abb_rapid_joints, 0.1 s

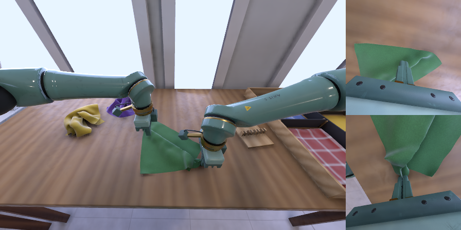R joints 126 30 -120 124 -108 76 -23, 431 -114 20, 0 0 -100, 100 0 0, 2. L joints 118 26 -107 98 -109 92 -48, 541 102 53, 1 0 -100, 100 1 1, 0. Torso joints 175. Base. Head 0 42. Camera 228 0 432, 74 0 -67, 0 -100 0
T_ROB_R: MoveAbsJ [126.0,29.6,-119.7,123.7,-107.8,76.1,-22.6], vmax, fine, tool0;
T_ROB_R: g_MoveTo 1.9;
T_ROB_L: MoveAbsJ [118.3,26.2,-106.9,97.8,-108.9,91.9,-47.5], vmax, fine, tool0;
T_ROB_L: g_MoveTo 0.0;
Set_torso [174.6];
Set_base [0.0,0.0,0.0];
Set_head [0.0,42.0];

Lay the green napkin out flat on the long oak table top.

T_ROB_R: MoveAbsJ [126.1,29.6,-119.7,123.8,-107.9,76.1,-22.5], vmax, fine, tool0;
T_ROB_R: g_MoveTo 0.0;
T_ROB_L: MoveAbsJ [119.2,28.6,-106.0,108.1,-110.4,92.2,-39.3], vmax, fine, tool0;
Set_base [0.0,-0.1,0.0];
Set_head [0.1,42.0];
